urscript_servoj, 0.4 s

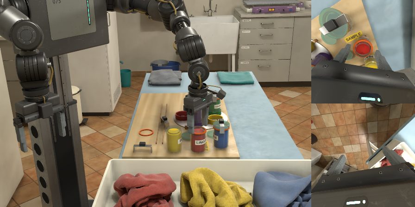R joints -59 139 30 105 -48 12 147, 500 -397 1067, 0 0 -100, 0 100 0, 110. L joints 86 0 -120 46 -64 17 -38, 643 124 959, 0 0 -100, 2 -100 0, 73. Torso joints 885. Base. Camera 1371 -865 1522, -64 68 -36, 74 68 -4
servoj([-1.0370, 2.4263, 0.5246, 1.8405, -0.8294, 0.2180, 2.5666]) # right
rq_move(0) # right
servoj([1.4994, 0.0019, -2.1001, 0.8027, -1.1253, 0.3008, -0.6585]) # left
rq_move(87) # left
set_torso([0.885])
set_base([0.000, 0.000, 0.0000])

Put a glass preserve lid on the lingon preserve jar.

servoj([-1.0372, 2.4288, 0.5258, 1.8408, -0.8303, 0.2183, 2.5693]) # right
servoj([1.5632, 0.1420, -2.0572, 0.9901, -1.1495, 0.2503, -0.6612]) # left
set_base([0.000, 0.000, -0.0001])
